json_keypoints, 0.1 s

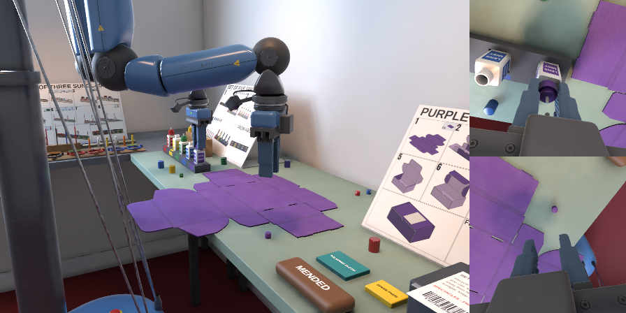R 337 -412 147, 0 0 -100, -77 -64 0, 30. L 401 126 90, 0 -1 -100, 5 -100 1, 23. Base. Camera -81 -1070 366, 44 86 -24, 89 -46 -1
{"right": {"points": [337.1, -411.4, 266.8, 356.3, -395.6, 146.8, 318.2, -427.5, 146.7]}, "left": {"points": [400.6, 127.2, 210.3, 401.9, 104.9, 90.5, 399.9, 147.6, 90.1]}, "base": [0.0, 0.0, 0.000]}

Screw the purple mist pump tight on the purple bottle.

{"right": {"points": [337.3, -411.4, 266.8, 356.5, -395.5, 146.8, 318.3, -427.3, 146.8]}, "left": {"points": [400.5, 126.4, 210.1, 396.6, 117.3, 90.1, 405.5, 135.2, 90.1]}, "base": [0.0, 0.2, 0.000]}
